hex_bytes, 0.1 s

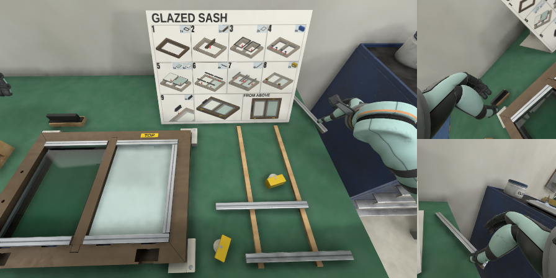R 364 370 344, -17 87 47, 79 -16 59, 56, tips 13 4 105, 17 74 105, 3 71 105. L -411 226 249, 0 100 0, 3 0 -100, 24, tips 13 -21 105, 17 -58 105, 3 -58 105. Base. Camera 430, 0 83 56, 100 -1 0

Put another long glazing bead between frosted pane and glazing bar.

81880981384D7C772B7E08008358018007DD7FE80080F800800800800800800800B3D800800800800800800800800800800800800
